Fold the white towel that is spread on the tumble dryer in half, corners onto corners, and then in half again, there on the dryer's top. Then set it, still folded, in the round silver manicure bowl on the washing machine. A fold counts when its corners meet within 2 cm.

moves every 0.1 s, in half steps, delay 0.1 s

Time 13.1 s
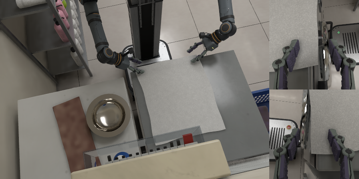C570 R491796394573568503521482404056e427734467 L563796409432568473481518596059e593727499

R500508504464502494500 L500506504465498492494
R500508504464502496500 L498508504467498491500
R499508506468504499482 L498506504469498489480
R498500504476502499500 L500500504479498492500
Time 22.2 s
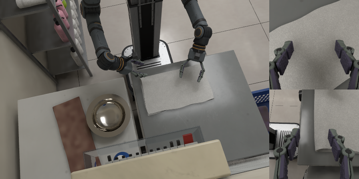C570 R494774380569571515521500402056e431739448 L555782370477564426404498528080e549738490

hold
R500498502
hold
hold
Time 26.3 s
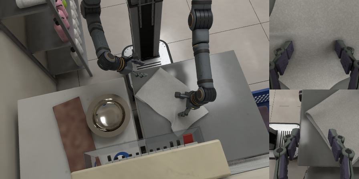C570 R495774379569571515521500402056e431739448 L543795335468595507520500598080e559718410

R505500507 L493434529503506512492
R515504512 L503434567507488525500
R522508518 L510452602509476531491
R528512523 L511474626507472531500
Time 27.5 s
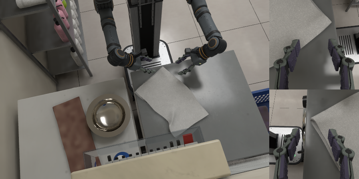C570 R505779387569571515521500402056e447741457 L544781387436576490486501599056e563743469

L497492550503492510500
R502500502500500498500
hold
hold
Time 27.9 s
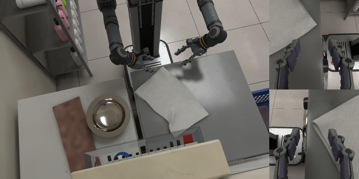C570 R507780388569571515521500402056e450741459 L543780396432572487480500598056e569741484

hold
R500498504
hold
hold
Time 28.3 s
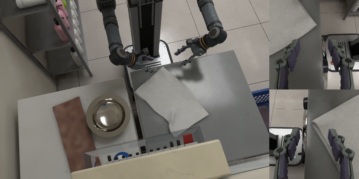C570 R507780388569570515521500402056e450741459 L543780396432572487480499598056e569741483

R498500502
L500498502
hold
L500498504
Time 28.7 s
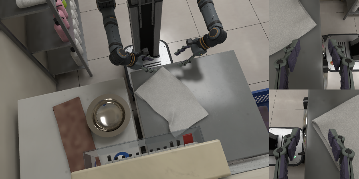C570 R507780388569570515521500402056e450741459 L543780396432572487480499598056e569741483

hold
hold
R488504481495488506500 L483504494495494506500
R476508459491474511500 L463510488493490513500
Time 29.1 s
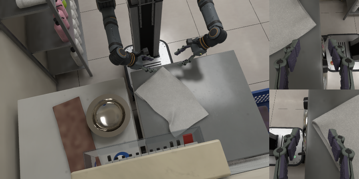C570 R507780388569570515521500402056e450741459 L543780396432572487480499598056e570741484

R466512442488464515500 L450516483490486519500
R460514436488462515500 L446516478488486519500
R459514433488460515500 L444516480488484519500
R461514434488460515500 L444516480486484521500
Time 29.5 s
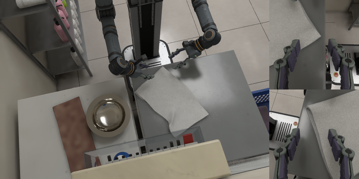C570 R501783377558577525544496410056e450743442 L534783392425562476471503596056e560741485

R459514431487460513500 L442516482486484521500
R459516431487462511500 L442518480486484519500
R464520442489468509500 L450522483488488515500
R472526457491476505500 L461528486493490509500
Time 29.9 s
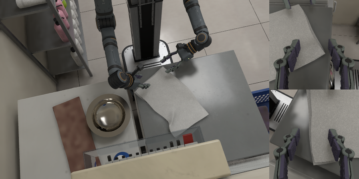C570 R494786366547582531562494422056e451742430 L525786389422552465463506593056e553740486

R484538476493486505500 L477540492495494506500
R495546493496496504500 L492546499500498502500
R508536517500508500500 L515536510500510498500
R522518537503520494500 L536518518503520492500
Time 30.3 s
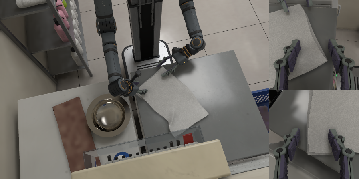C570 R492793362543584533568493427056e452740423 L521793387421548462460507592056e549740484

R529504551505526492500 L550504523503526490500
R532500558507528491500 L554500524503528488500
R534500558507530489500 L554498524503530488500
R534500556507530489500 L554498520503530488500
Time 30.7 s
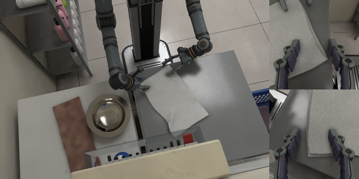C570 R496794370551581528557493418056e451742432 L529795390419553475475508597056e557741481

R537500554507530489500 L555498516503530488500
R539500552507530489500 L555500514501530488500
R543500553505530486500 L555498512501530488500
R543500551505530486500 L557498512501530488500
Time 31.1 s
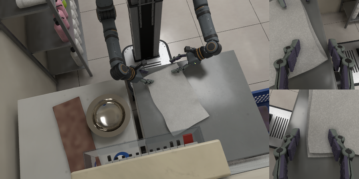C570 R504794380562576519538492408056e451743448 L539795393420560492496508600056e568742475

R545500549505530486500 L557498510501528488500
R542500545505528488500 L554500508499526488500
R529500531503520492500 L536498504499518492500
R514500518502510496500 L518498502501510494500
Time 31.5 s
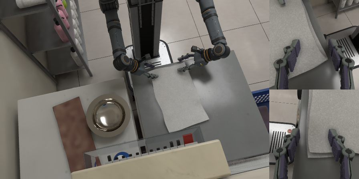C570 R510794386569571511523492403056e454742457 L548794395424564504511508599056e573742471

L504500502
hold
L498500502500500500500
hold
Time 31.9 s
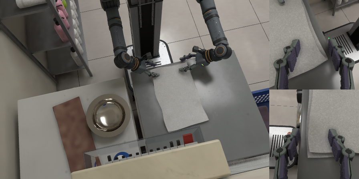C570 R511794388570571509520493402056e455741461 L549794395425565506514507599056e574742469

hold
L496492502500486496500
L492486503499470492500
L487486505499460492500
L485490505499458492500
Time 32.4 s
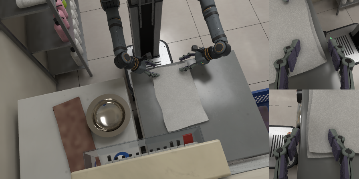C570 R511794387570571510521493402056e455741461 L549793395426568498504507600056e574742473

L488502503501462494500
R498500504 L488510503500468496500
R488500517 L480512516500478498500
R476500534 L472506533
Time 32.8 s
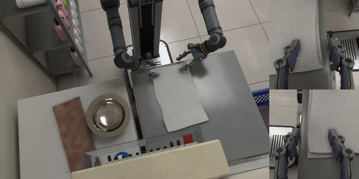C570 R511794388570571510520493402056e454741461 L546794396431570481481507598056e570740485

R465500547 L465500547
R465500551 L465498549
R474500537 L474498534500502500500
L488500517
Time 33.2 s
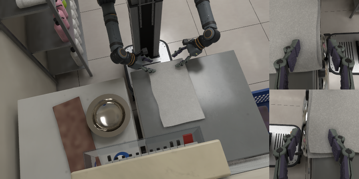C570 R506794395570571509520493402056e449739467 L541794402432571480479507597056e566739491

hold
hold
L500500500
hold
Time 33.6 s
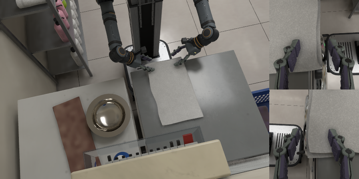C570 R505794396570571510520493402056e448739468 L540794403432570481480507598056e565738493

R500500502498500500500 L498500502498500500500
R498504502488500495500 L500502502488500499500
R498506504479498492503 L500506502478502500503
R498508504471498489500 L500506504468502499500
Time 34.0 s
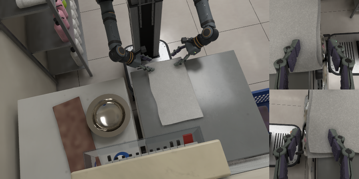C570 R505795396571570507520489403056e447738469 L540795403432570478480511597056e565738494

R498508504467500491500 L499508506466500496500
R498508504465500492495 L500508504464500494497
R500508504464502494500 L500508504465498492500
R500508504464502496500 L500508504465498490500
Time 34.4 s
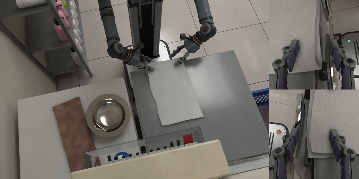C570 R504796397575566494520469407059e444736475 L540796404433566464481531593057e565735500

R500508504466504498477 L498506504469496489481
R498500504476502499500 L500500504479498492500
R498494504488502499469 L500492504488498495469
R498490504 L500490504
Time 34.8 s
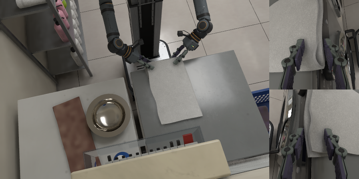C570 R504796397576562480518451415026e444732482 L540796404438562452482549586026e563732506

R500492504500500500490 L500490504500500500490
R500490502502498502491 L500490502502500500491
R502488500502498500491 L500488500502500500492
R500490500502500500493 L500490498500500500494
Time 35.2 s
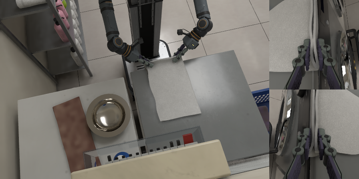C570 R504795397576562480518451415011e444732482 L540794405438562452482549585010e563731507

R500494502502500500495 L500492500500500500495
R500498502
hold
hold
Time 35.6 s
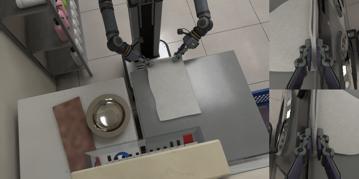C570 R504793397576562481518451415007e444731483 L540793404438562451482549585007e563731507

R503462492510500501500 L501462492510500503500
R504422482520500504500 L504422482520502504500
R504392476526500505500 L504392476526502505500
R504384476526500505500 L504386478526500505500
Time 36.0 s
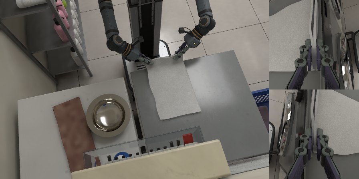C570 R505785395576564485518457412006e444732482 L540785403437564456482543588006e565731507

R504382480522500504500 L504384480522500504500
R502382484520500504500 L502382484520500504500
R501380488516500504500 L501380488518500504500
R503386490 L501386490514500503500
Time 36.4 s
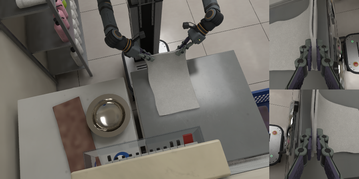C570 R505765392574567492519469407006e443735475 L541765399436568464480530593006e572734501

R503420494506500501500 L501422494
R500460498 L500460498
hold
hold
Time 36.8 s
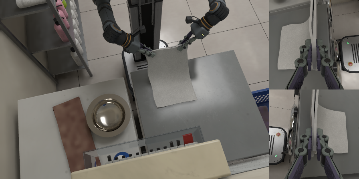C570 R506753390573568495519472406006e443738468 L542753398435569468480526595006e581734495

hold
hold
R500498502
L500498500502500500500
L500498498
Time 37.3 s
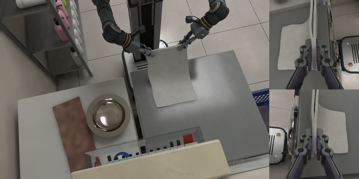C570 R506753390573568495519472406006e443738468 L541753398435568467480526594006e582734495

hold
hold
hold
R514512463512500501500 L514514463510502503500
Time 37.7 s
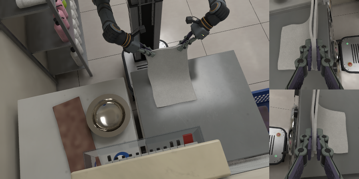C570 R506753390573568495519472406006e443738468 L541752397435569468480525595006e581735494

R528528426524502502500 L530528425518504504500
R537544397532504505500 L537544393526504505500
R535554391535504508500 L538554387532502505500
R528562400537502510500 L529562398536500506500
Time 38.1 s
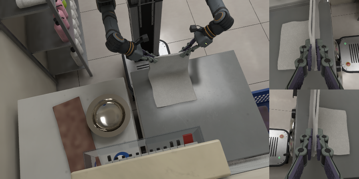C570 R510757381572569502519483403006e452742455 L545757388433569475481517597006e579740479

R519566414539502510500 L521566414540500504500
R512574421539502508500 L516574421540500504500
R510580421537502508500 L514580421538500504500
R510582423531502507500 L514580423534498504500
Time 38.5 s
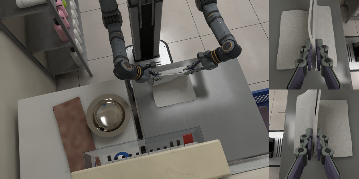C570 R515769364569570519519507402006e459742432 L550769370429570492482493598006e574741454

R509574429525502507500 L511572431528498503500
R508560443515502506500 L512560445
R505548454 L509548455
R504542460 L508540461
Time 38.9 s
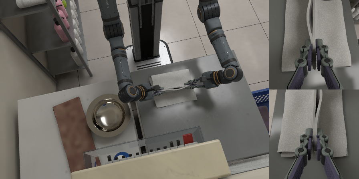C570 R517783350566568532519526405006e462735410 L553783356426567505483474595006e575733430

R504538464 L508536465
R501526474 L507526475
R499514486500502502500
R498506496498502502500
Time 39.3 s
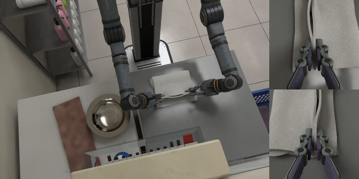C570 R518789344566568532519526405006e464731404 L554789351426568505483474595006e575728423

hold
hold
R498500498492502499500 L500500500494500497500
R501500494486500499513 L500500496488500497513
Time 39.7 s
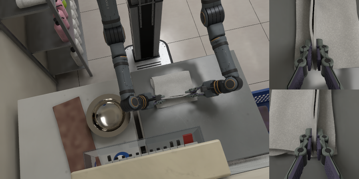C570 R518789344566568531518526405006e464730403 L554789350427568505483474595006e575727423

R501500486482500498500 L503500488482500496500
R504502482478500498532 L504500482479500494532
R504502478476500498500 L504500478477500494500
R504498478476500498540 L502498476477498494540
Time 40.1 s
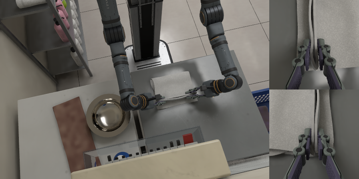C570 R519789341567570525518518403013e463731405 L554790348428570499482483597017e575729425

R504492478476500498533 L502494480476498496500
R504486484476500498526 L502484484476500496520
R500462500476496496500 L506454501474502499500
R494440517479494494504 L512426519476500503503
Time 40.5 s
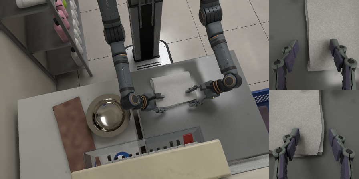C570 R520789337568571516518504402063e463733407 L555789344431571489481497598062e574731428

R489442533486496499500 L525420545483490508500
R485460545494500503504 L540430564493480511500
R482480552501502506500 L550440578503474510500
R480488556505502509504 L556444582509474509505
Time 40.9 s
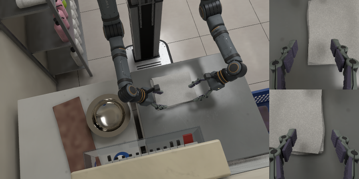C570 R517780342568572509520494402071e461738418 L560776351430567476474507596065e581738446

R478492558509500511500 L558442584513478507500
R478492556509498511500 L554444582514482505500
R486494541 L536458558510490503500
hold
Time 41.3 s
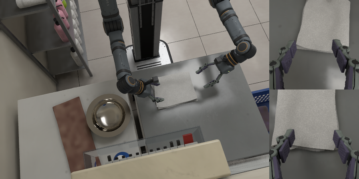C570 R514778352564576512520499402075e460741425 L570766365432567471461501592070e594735462

hold
hold
hold
hold
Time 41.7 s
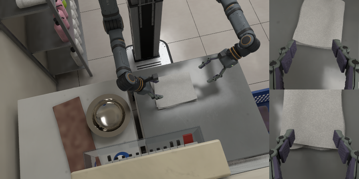C570 R514778353563576513520500402075e460741425 L571764367432567471460499592070e596735463

hold
L499496506
R498498504 L499496506
R498498502
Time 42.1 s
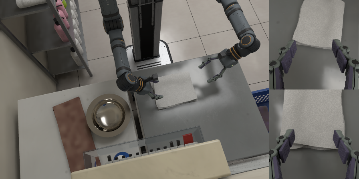C570 R514778353563576513521500402075e460741425 L571764367431567471460499592070e596735463

L498498504
hold
hold
R499502492500516500503
R498506482502530500495
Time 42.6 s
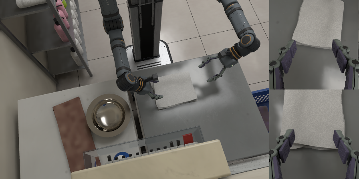C570 R513778353563576513521500402075e460741425 L571764367432567471460499592070e596734464

R499510474502540500500
R499510472502542498492
R499512470500544496500
R499512470501544494497
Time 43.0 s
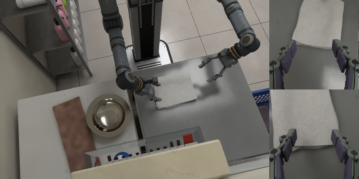C570 R514780349565576501500502400068e459741428 L571764368431567471461499592070e596734464

R499512468501544494500
R499512468501544492497
R499512468499544492500
R500514466499542490500
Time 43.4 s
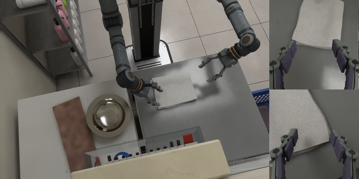C570 R514782343566574485474503403062e459742432 L571764368431567471460499592070e596734464

R499520470499538492500
R501526474501532494500
R500540482500526498500
R497548494500520502503
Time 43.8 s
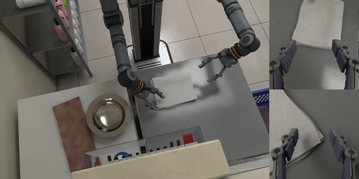C570 R514786337564571470453505412062e460742434 L571764368431567471460499592070e596734464

R476538514500524502500
R454520531500530500497
R439506544500536498500
R433502547500538498493
